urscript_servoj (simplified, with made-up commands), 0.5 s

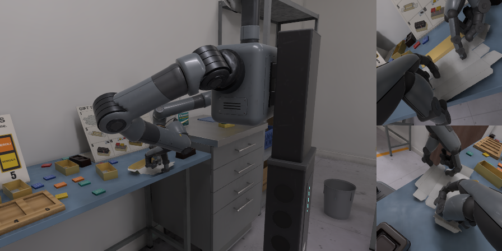R joints 53 40 -66 82 104 -70 -51, 491 -69 811, -30 -11 -95, -13 99 -8, 0, tips 35 77 94, 30 111 120, 6 41 64, -13 37 60. L joints 52 51 -102 124 3 -79 115, 422 69 809, 5 0 -100, -99 -9 -5, 29, tips 17 -15 108, 27 -77 109, 6 -44 75, -13 -40 67. Torso joints 687. Base. Camera -266 852 1229, 54 -81 -21, -83 -55 -2
right: servoj([0.9246, 0.6972, -1.1545, 1.4325, 1.8080, -1.2209, -0.8837])
right: rq_move(255)
right: set_thumb([0.035, 0.077, 0.094])
right: set_index([0.030, 0.111, 0.120])
right: set_middle([0.006, 0.041, 0.064])
right: set_ring([-0.013, 0.037, 0.060])
left: servoj([0.9006, 0.8905, -1.7799, 2.1695, 0.0481, -1.3864, 2.0112])
left: rq_move(179)
left: set_thumb([0.017, -0.015, 0.108])
left: set_index([0.027, -0.077, 0.109])
left: set_middle([0.006, -0.044, 0.075])
left: set_ring([-0.013, -0.040, 0.067])
set_torso([0.687])
set_base([0.000, 0.000, 0.0000])

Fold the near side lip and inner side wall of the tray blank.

right: servoj([0.9286, 0.6913, -1.1678, 1.4305, 1.7919, -1.2183, -0.8702])
right: set_thumb([0.035, 0.078, 0.095])
right: set_index([0.030, 0.109, 0.121])
right: set_ring([-0.013, 0.037, 0.059])
left: servoj([0.9282, 0.9107, -1.7821, 2.2136, 0.0188, -1.4301, 2.0181])
left: rq_move(203)
left: set_thumb([0.018, -0.022, 0.107])
left: set_index([0.026, -0.070, 0.108])
left: set_middle([0.006, -0.044, 0.071])
left: set_ring([-0.013, -0.040, 0.062])
set_base([0.000, 0.000, -0.0003])
